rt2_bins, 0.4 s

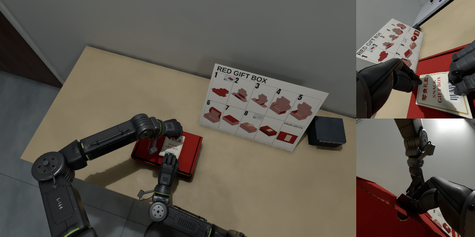R 439 132 100, 85 5 -52, 52 -9 85, 0, tips 13 35 104, 18 43 105, 3 45 105, -10 44 101, -23 41 92. L 523 117 108, 5 -7 -100, -50 86 -9, 0, tips 10 -42 102, 17 -39 104, 2 -41 105, -11 -42 102, -24 -44 92. Base. Camera 220 43 1027, 38 8 -92, 21 -98 0

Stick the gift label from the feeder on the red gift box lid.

0 128 128 128 128 128 128 255 126 129 128 128 128 128 128 128 128 128 128 128 129 127 127 127 129 115 128 128 128 254 128 128 129 128 128 128 129 128 128 128 128 128 128 128 128 128 128 128
